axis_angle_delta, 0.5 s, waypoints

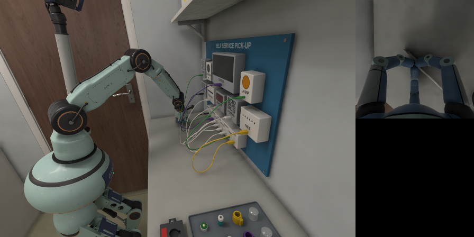R 498 411 12, 15 47 -87, -26 -83 -50, 5, tips 0 -11 131, 9 5 132, -9 4 132. Base. Camera 319 -661 539, 12 90 -42, 98 -17 -9

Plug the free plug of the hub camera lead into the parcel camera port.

position: -4.9 3.2 1.6; rotation: 0.98 -0.17 0.01 2.0; gripper: 0.0; thumb: 0.0 0.1 0.0; index: -0.3 -0.2 -0.2; middle: 0.4 -0.1 -0.2
base: 0.0 0.0 0.0
